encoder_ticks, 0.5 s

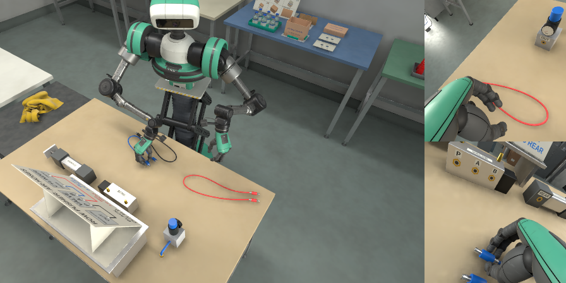R joints 50 23 -84 99 11 -91 113, 445 -24 15, 9 11 -99, 84 -55 1, 12, tips 15 30 124, 24 58 125, 6 56 125, -10 41 66, -21 39 59. L joints 10 50 5 122 46 -102 75, 428 331 207, -2 -43 -90, -63 -70 34, 24, tips 15 -27 125, 24 -66 125, 6 -67 125, -10 -40 66, -21 -39 60. Torso joints 324. Base. Camera 1195 549 1184, -64 -18 -74, -32 95 4
2613,2315,1089,3175,2174,1017,3337,12,15,30,124,24,58,125,6,56,125,-10,41,66,-21,39,59,2162,2616,2106,3433,2575,892,2903,24,15,-27,125,24,-66,125,6,-67,125,-10,-40,66,-21,-39,60,324,0,0,2048

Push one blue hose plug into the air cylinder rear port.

2610,2316,1088,3175,2176,1019,3338,0,17,54,116,22,48,121,5,48,120,-10,41,61,-20,39,56,2163,2616,2105,3433,2574,892,2903,24,15,-27,125,24,-66,126,6,-67,126,-10,-40,66,-21,-39,60,324,0,0,2048
